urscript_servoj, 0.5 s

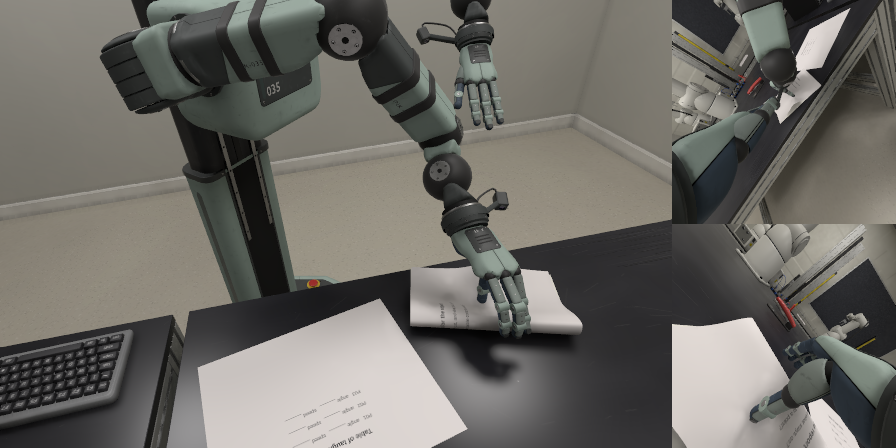R joints 107 -20 27 81 71 12 53, 581 -126 828, 28 -25 -93, 70 -61 38, 80, tips 12 -6 105, 18 86 105, 3 88 105, -10 83 102. L joints 133 64 57 131 46 -9 -73, 411 170 969, 1 -1 -100, -58 81 -1, 25, tips 47 -87 62, 22 -121 81, 4 -128 87, -15 -122 82. Torso joints 690. Camera 627 -519 1258, -50 62 -60, 82 57 -9
servoj([1.8628, -0.3439, 0.4700, 1.4214, 1.2315, 0.2084, 0.9273]) # right
rq_move(1) # right
set_thumb([0.012, -0.006, 0.105]) # right
set_index([0.018, 0.086, 0.105]) # right
set_middle([0.003, 0.088, 0.105]) # right
set_ring([-0.010, 0.083, 0.102]) # right
servoj([2.3189, 1.1091, 0.9999, 2.2784, 0.8023, -0.1571, -1.2701]) # left
rq_move(177) # left
set_thumb([0.047, -0.087, 0.062]) # left
set_index([0.022, -0.121, 0.081]) # left
set_middle([0.004, -0.128, 0.087]) # left
set_ring([-0.015, -0.122, 0.082]) # left
set_torso([0.690])

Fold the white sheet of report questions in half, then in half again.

servoj([1.7938, -0.4034, 0.4725, 1.3868, 1.3696, 0.2678, 1.0047]) # right
rq_move(37) # right
set_thumb([0.013, 0.000, 0.104]) # right
set_index([0.018, 0.081, 0.105]) # right
set_middle([0.003, 0.079, 0.105]) # right
set_ring([-0.010, 0.078, 0.102]) # right
servoj([2.3194, 1.1049, 1.0010, 2.2742, 0.8026, -0.1606, -1.2684]) # left
rq_move(181) # left
set_index([0.023, -0.120, 0.082]) # left
set_middle([0.004, -0.129, 0.086]) # left
set_torso([0.689])
